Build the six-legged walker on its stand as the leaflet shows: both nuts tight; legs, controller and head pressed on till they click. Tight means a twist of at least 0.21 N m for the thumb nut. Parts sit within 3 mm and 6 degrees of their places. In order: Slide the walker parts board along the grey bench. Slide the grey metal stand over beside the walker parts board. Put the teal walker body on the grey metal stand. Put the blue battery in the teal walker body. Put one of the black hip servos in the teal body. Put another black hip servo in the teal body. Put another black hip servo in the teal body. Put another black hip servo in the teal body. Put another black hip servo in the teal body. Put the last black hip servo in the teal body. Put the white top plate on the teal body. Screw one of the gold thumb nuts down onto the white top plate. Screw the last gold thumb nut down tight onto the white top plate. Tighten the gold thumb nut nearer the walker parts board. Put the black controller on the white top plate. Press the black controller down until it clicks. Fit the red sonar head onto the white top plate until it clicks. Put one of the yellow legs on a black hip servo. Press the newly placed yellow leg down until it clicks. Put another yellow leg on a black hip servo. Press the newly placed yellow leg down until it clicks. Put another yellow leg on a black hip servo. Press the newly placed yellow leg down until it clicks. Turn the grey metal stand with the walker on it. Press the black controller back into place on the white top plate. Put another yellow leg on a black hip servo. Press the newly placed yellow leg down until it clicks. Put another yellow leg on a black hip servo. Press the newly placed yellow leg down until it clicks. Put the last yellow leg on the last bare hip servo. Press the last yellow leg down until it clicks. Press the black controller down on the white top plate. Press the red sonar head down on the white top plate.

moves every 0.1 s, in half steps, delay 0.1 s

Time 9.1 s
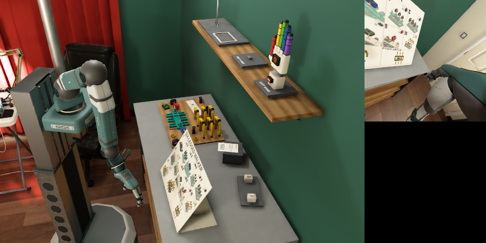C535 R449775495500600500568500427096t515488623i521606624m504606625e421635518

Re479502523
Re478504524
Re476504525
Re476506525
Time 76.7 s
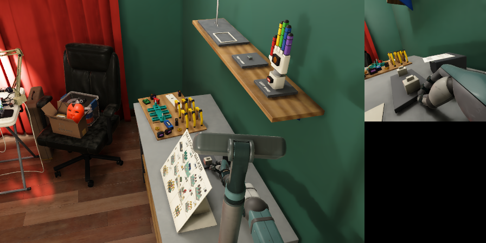C535 R547810579440559555559486580000t513534624i521541621m505542620e574744449

R494508517502500500500i502511505
Rt500505499
hold
hold
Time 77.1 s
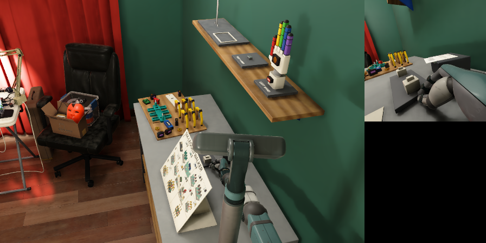C535 R546810581440558555559485579000t513535624i521542621m504543621e573750449

R499502492498500500500i502511504m500506504
R504496476t500503499i503510504m499507505
R510488461496500498500t499487502i504524506m499520506
R515478448493500495500t499457501i503547503m499547503
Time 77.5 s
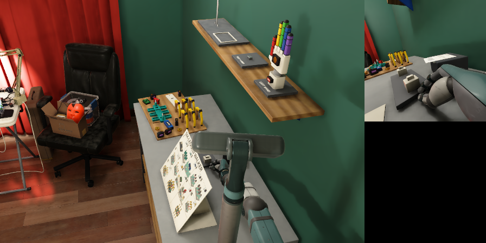C535 R547809578440559555559486580000t513537623i523552624m504550625e573743449

R520466438491498491500t501442495i502558496m500559496
R521460428489496489500t502454492i499543492m501544493
R524454415487496485500t502475492i496521493
R525452407484494481500i497513494m501511495
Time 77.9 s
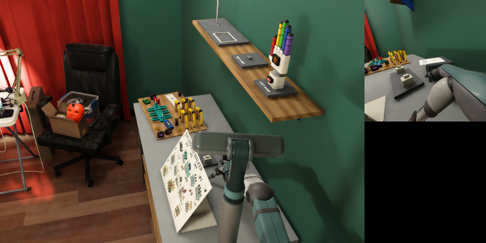C535 R552802564444566550557487581096t514481620i525609623m504608623e575721446

R525456405486490477500i498509495
R527458405486488475500i499505497
R529460405486488475500t500501499
R529460403486486475500
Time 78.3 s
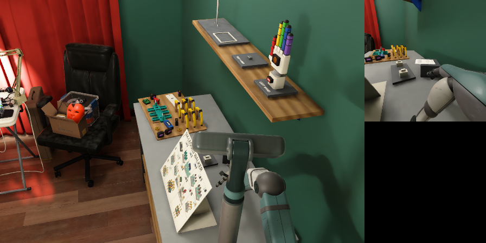C535 R558794543452578540550487586096t514476618i522616620m504616619e578698437

R529462403485486473500i500503498
R529464403486484475500t501501500i500502498
R527468403486484475500i500503497
R527470401486482475500i500503497
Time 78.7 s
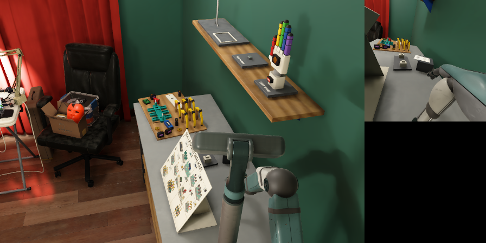C535 R565786522464589528538487592096t515477617i521615620m504616619e580681423

R524472399486482475500i500504497
R522474397486480475500i500504497
R520478396486480477500i500504497
R518482396488478477500i500504497
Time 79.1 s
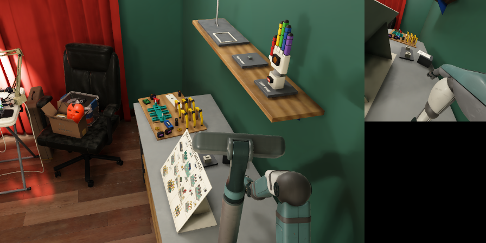C535 R571781501478596516523490597096t515478617i521615620m504616619e583669407

R518484396488478477500i500503497
R518486398488478477500i500503497
R515488406488480481500i500504497
R512490420488482483500i500504497
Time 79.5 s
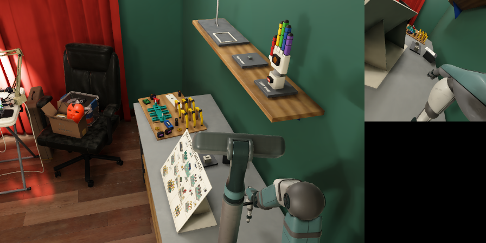C535 R576778479492600506506495600096t515478617i521614620m504616619e584662390

R510492439491486487500
R508494457493490491500
R504496478
hold
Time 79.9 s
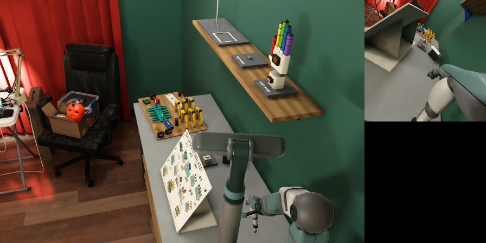C535 R578776467500600500497500600096t515478617i521615620m504616619e584659379

hold
hold
hold
B498500497
B494500492
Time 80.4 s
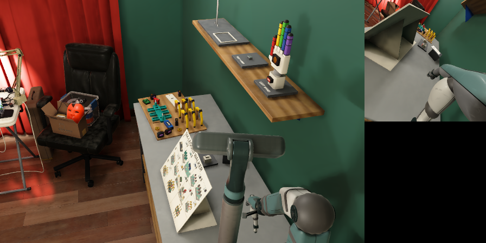C535 R578776467500600500497500600096t515478617i521615620m504616619e584659378

B489500486
B484500481
B479500476
R500500498 B474501471
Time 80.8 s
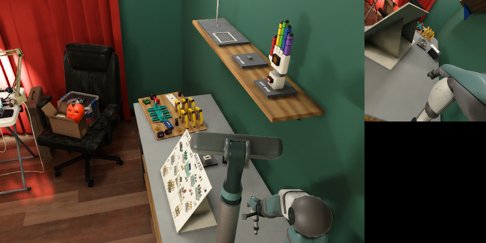C535 R578776464500600500500500600096t515478617i521615620m504616619e582659375

B470501465
B466501461
R500500500 B462501456
B458502451
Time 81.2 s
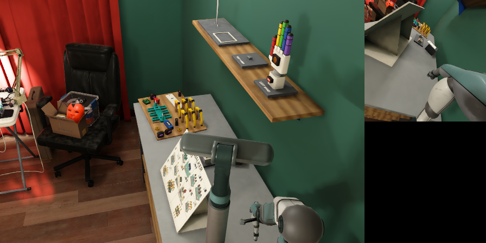C535 R578776456500600500510500599096t515478617i521615620m504616619e573659368

B454502446
R502500499 B450503443
B447503438
B444503435
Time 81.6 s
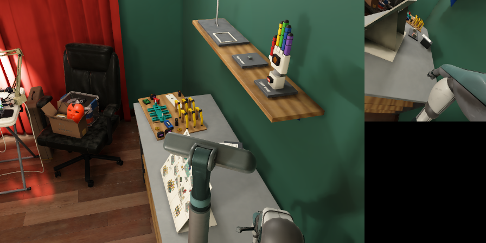C535 R578776444500600500526500597096t515478617i521615620m504616619e558659358

B441504432
B437504427
B435505426
B433505423
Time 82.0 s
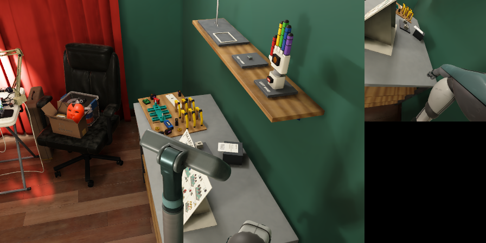C535 R573776429500600500545500589096t515478617i521615620m504616619e536659349

R502500499 B431505421
B429506419
B428506416
B427506417
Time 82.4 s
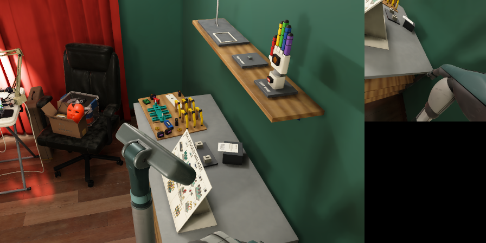C535 R564776413500600500566500576096t515478617i521615620m504616619e509659344

B426506416
B426507414
B425507414
B425507416
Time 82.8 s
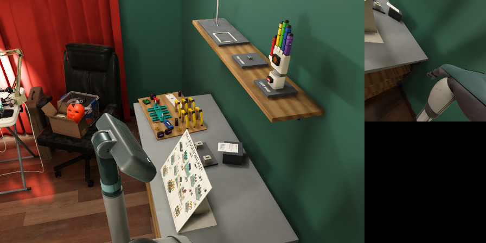C535 R551776399500600500583500556096t515478617i521615620m504616619e480659346

B426506417
B427506416
B428506417
B428506418
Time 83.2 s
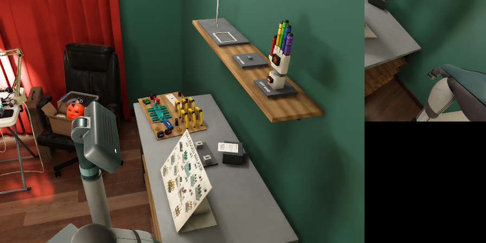C535 R534776389500600500594500533096t515478617i521615620m504616619e451659357

B430506420
B432506422
B435506426
B437505430
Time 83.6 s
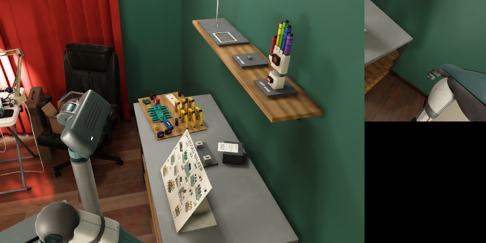C535 R516776383500600500600500509096t515478617i521615620m504616619e428659372

B440505434
B442504437
R502500500 B445504440
B449504445
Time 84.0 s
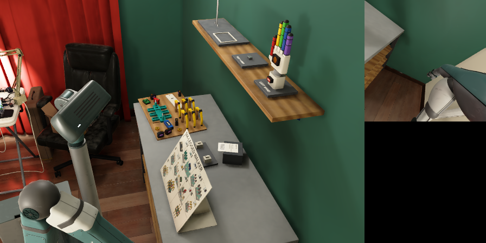C535 R499776382500600500599500487096t515478617i521615620m504616619e411659391

B453503449
B456503455
B460502459
B463502464
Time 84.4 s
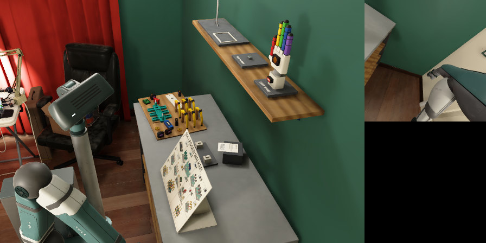C535 R487776384500600500595500470096t515478617i521615620m504616619e401659407

B468501469
B472501474
R500500500 B477501479
B482501484
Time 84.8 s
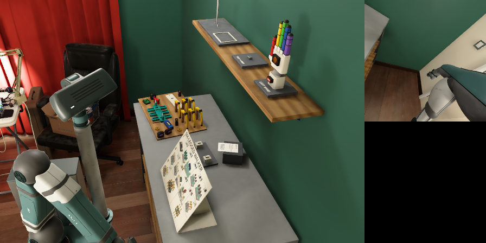C535 R478776387500600500591500459096t515478617i521615620m504616619e396659420

R501500502 B487500489
B491500492
B495500495
B497500498
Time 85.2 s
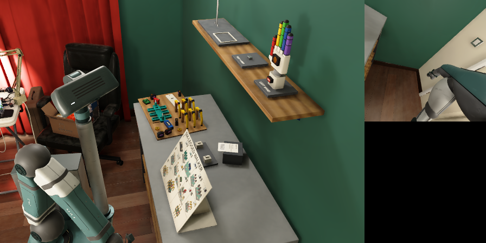C535 R475776389500600500590500455096t515478617i521615620m504616619e394659426

B493500499
B486500500
B478500504
B471500508
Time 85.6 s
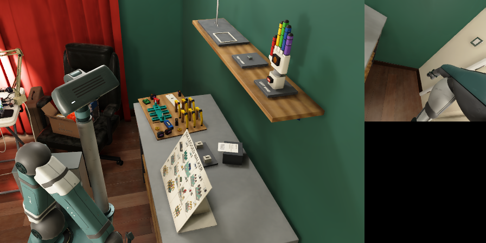C535 R475776392500600500589500455096t515478617i521615620m504616619e394659429

B465500510
B459499512
B452499514
B446499513
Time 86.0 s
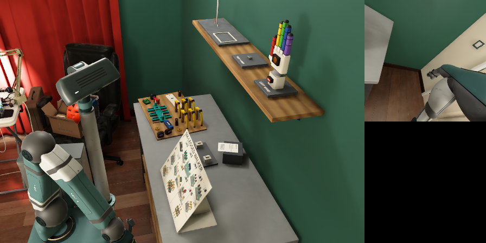C535 R474776407500600500590500456096t515478617i521615620m504616619e393659443

B442499513
B438498514
B434498514
B432498512
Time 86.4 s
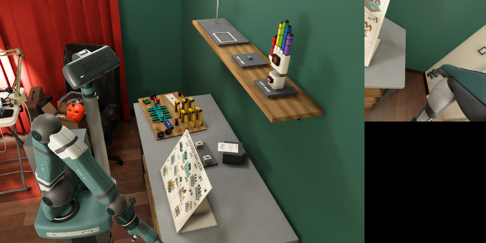C535 R473776435500600500591500459096t515478617i521615620m504616619e391659468

B429498511
B427498511
B427498510
B427498509
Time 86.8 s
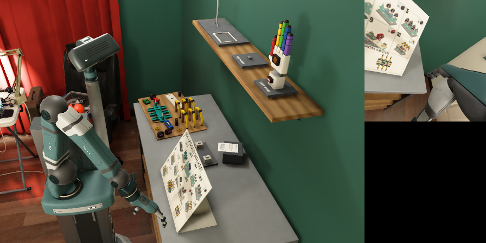C535 R470776469500600500593500462096t515478617i521615620m504616619e387659499

B427499508
B429499508
B432499509
B434499509
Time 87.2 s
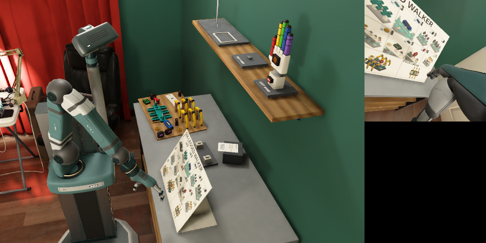C535 R466776502500600500594500465096t515478617i521615620m504616619e381659530

B438499508
B443499508
B447499506
B452499505
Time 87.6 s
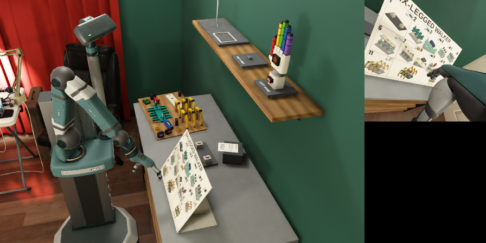C535 R461776531500600500595500468096t515478617i521615620m504616619e376659556

B458499505
B465499504
B472499502
B479500501
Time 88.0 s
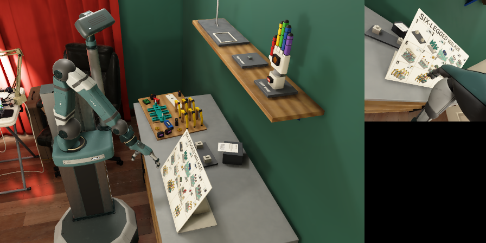C535 R458776551500600500595500469096t515478617i521615620m504616619e372659575

B486500500
B493500501
hold
hold
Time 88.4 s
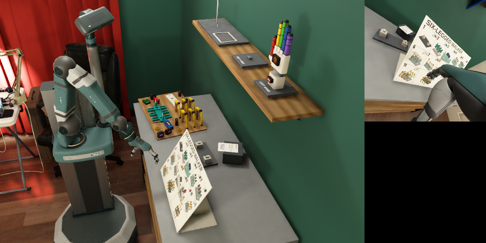C535 R456776558500600500595500469096t515478617i521615620m504616619e371659581

hold
hold
R502502514498494501500 B500500500
R507504530498488501500
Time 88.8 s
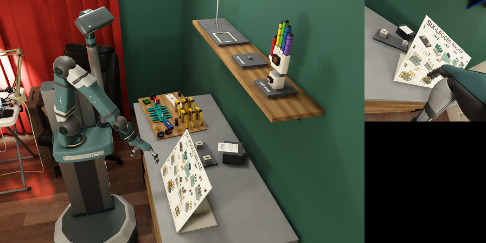C535 R456776558500600500595500470096t515478617i521615620m504616619e371659581

R513508547496480500500
R517510560494474501500
R519512573494470501500
R521512583494468501500
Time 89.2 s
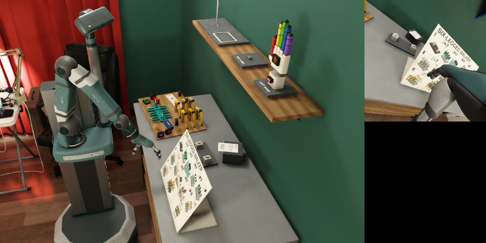C535 R458778566499600497599500483096t515478617i521615620m504616619e373659582

R526512587493466499500
R534514590493466499500
R543514592493466499500
R553516590495468498500
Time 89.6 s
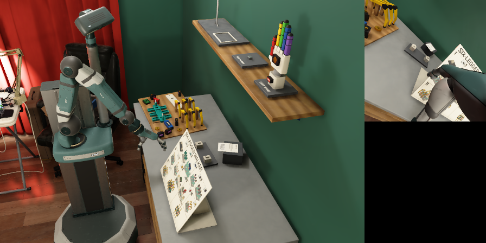C535 R464781583501600491600500508096t515478617i521615620m504616619e379660584

R567516581495472498500
R578514572496478497500
R589512558497484499500
R595510546499490498500
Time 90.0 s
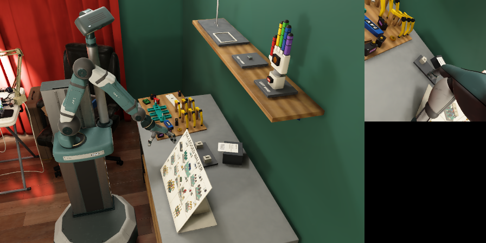C535 R478784599503599486596500528096t515478617i521615620m504616619e392665588

R599510531
R600508519
R598508511
R596508508
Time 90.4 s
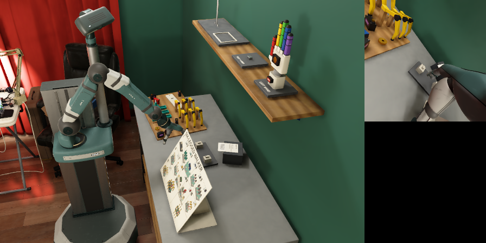C535 R499786605504599486595501532096t515478617i521615620m504616619e406673592

R596506506502502499500
R596506506
R593510505501502497500
R590516504501502497500
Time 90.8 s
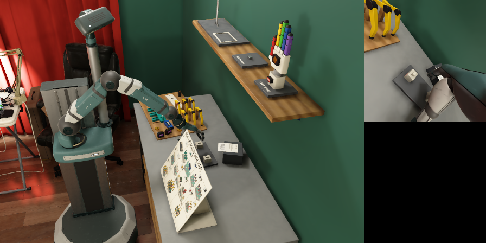C535 R519788607503599486595501531096t515478617i521615620m504616619e419684593

R567534502
R540550501
R518548500
R506538499
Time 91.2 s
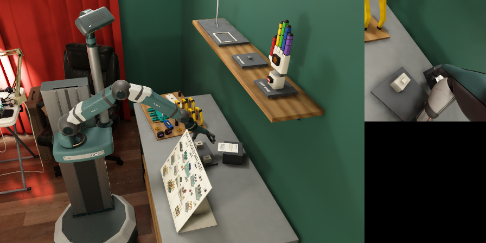C535 R533795608503599486595501530096t515478617i521615620m504616619e429697594

R502520499
hold
hold
hold
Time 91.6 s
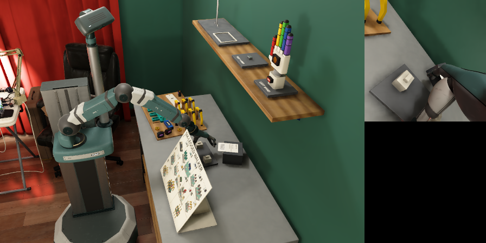C535 R534800608504599486595500530096t515478617i521615620m504616619e431701594

hold
R500516500
R500534500499498498500
R500544500
R499544498498498501500
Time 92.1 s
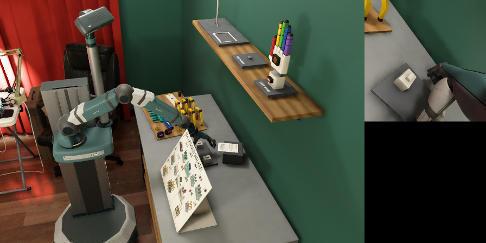C535 R534804608505599486595500531096t515478617i521615620m504616619e432702594

R499536498
R499530498
R500516500
R498506501i501504497
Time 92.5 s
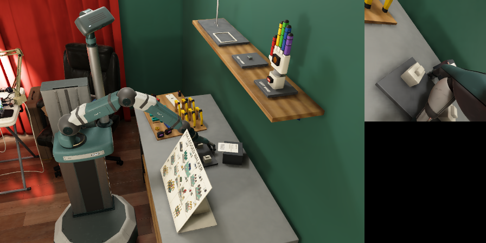C535 R534812608504599485595500532096t515478617i521615620m504616619e435707594

Ri501504496
Rt500505503i501494503m500495503
Ri501490505
Ri500494503m500495503
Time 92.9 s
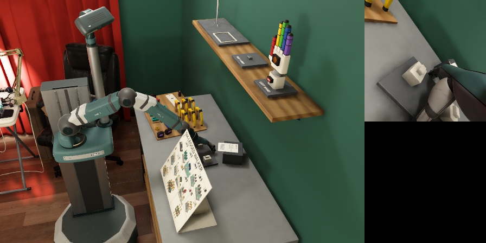C535 R534812608505599485595500532096t515478618i521617619m504616620e435707594

Rm500494503
Rt500505503m500494503
hold
Rt500503501m500493503
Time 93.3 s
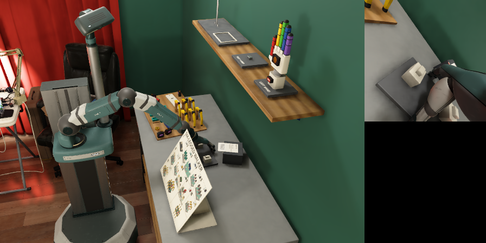C535 R534812608506599485595499532096t515482621i521612621m504613622e435707594

Rt500501499m500492502
hold
Rm500492502
Rt500499500
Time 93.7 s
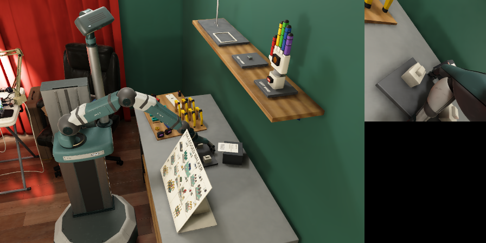C535 R534812608506599485595499532096t515483620i521611622m504612623e435707595

Rt500499500
Rt500506502i500493503m500496501
Rt500522505i500483505m500489502
Rt501536505i499474506m500484502
Rt501539504i499472505m501483502
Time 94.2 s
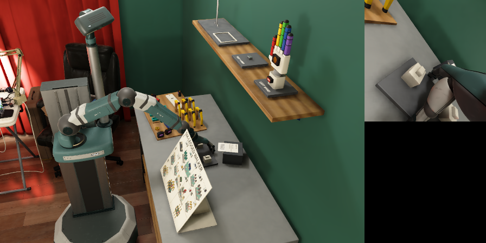C535 R534812608506599486595499532096t515485621i521608623m503609624e435707595

Rt501539503i499472505
hold
hold
R493510514504502505500
R489510529509506505500
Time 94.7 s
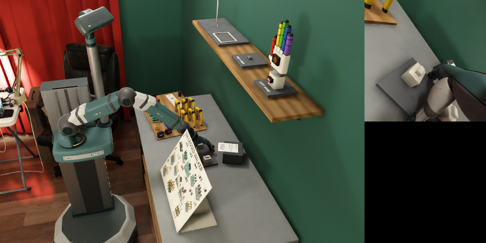C535 R534811608506599486595499531096t515487622i521608623m503607624e435707594

R485508543511508506500
R480508551512508506500
R479508554510506506500t509537503
R481508549507504506500
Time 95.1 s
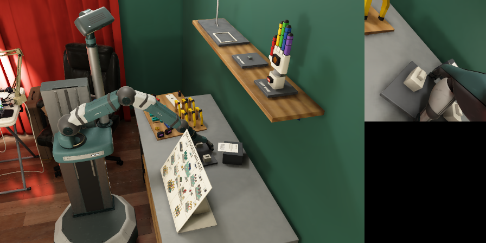C535 R532811614503600494597499524096t503489621i518610622m502610624e434706596

R486510535504502505500
hold
hold
R496512506500500500500
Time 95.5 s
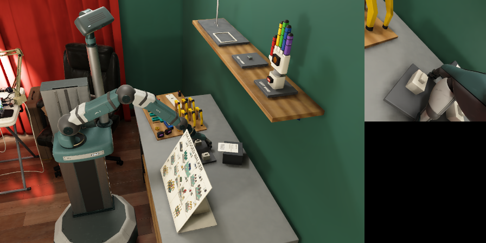C535 R530811619501600496597500522096t503490621i519609622m503610624e433705599

hold
hold
R479512508501500502500
R462512509504502503500
